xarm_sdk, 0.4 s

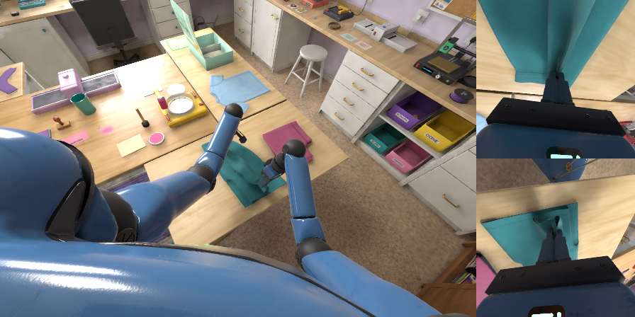R 450 25 91, -22 31 -92, -77 53 36, 5. L 604 273 61, -8 28 -96, -86 47 21, 4. Base. Head 18 58. Camera 96 22 824, 50 16 -85, 31 -95 0
right.set_servo_cartesian([449.9, 25.4, 90.8, 158.7, 7.0, -127.6])
right.set_gripper_position(49)
left.set_servo_cartesian([604.4, 273.3, 60.6, 167.8, 11.4, -121.4])
left.set_gripper_position(34)
base.move(0.0, 0.0, 0.0)
head.move(18.1, 58.0)

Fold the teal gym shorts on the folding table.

right.set_servo_cartesian([417.8, 50.9, 133.7, 168.2, 12.8, -129.2])
right.set_gripper_position(4)
left.set_servo_cartesian([586.0, 291.3, 81.8, 171.8, 8.8, -123.0])
left.set_gripper_position(10)
base.move(0.1, -0.1, 0.0)
